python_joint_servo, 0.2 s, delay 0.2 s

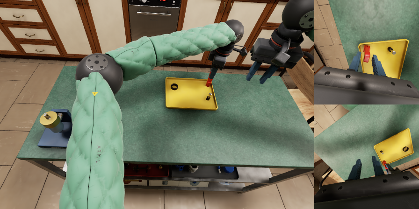R joints 104 48 -81 114 -73 104 -91, 664 -181 253, 0 0 -100, 34 94 0, 32. L joints 98 10 -95 76 98 -88 132, 859 -140 87, 0 0 -100, -92 39 0, 33. Torso joints 450. Camera 301 181 619, 58 -7 -81, -5 -100 5
right.servo_j([1.818, 0.831, -1.413, 1.993, -1.280, 1.808, -1.589])
right.gripper.move(0.032)
left.servo_j([1.713, 0.175, -1.662, 1.322, 1.710, -1.535, 2.307])
left.gripper.move(0.033)
torso.move(0.450)

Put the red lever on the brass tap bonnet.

left.servo_j([1.691, 0.175, -1.680, 1.328, 1.694, -1.506, 2.311])
left.gripper.move(0.031)
